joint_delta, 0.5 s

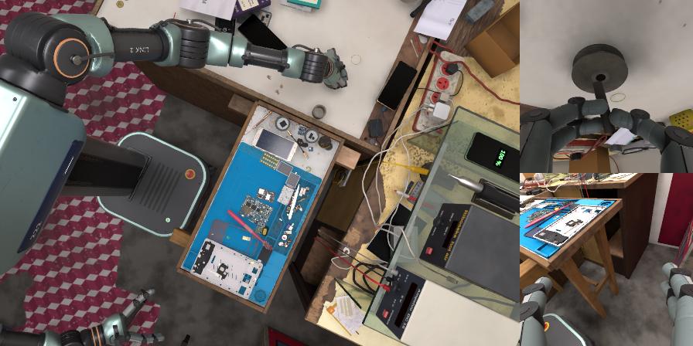R joints -35 34 89 122 -33 -11, 346 -307 789, 68 54 -50, 56 -82 -14, 126, tips 0 -75 146, 12 74 147, -12 74 147. L joints 17 34 58 8 -54 -59, 545 630 826, 33 46 -83, -64 75 15, 4, tips 0 12 130, 12 -7 130, -12 -11 131. Torso joints 795. Camera 484 167 1912, -3 6 -100, 91 42 0

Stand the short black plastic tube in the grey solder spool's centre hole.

L501492491472520456496t500498499i500500501m500503498
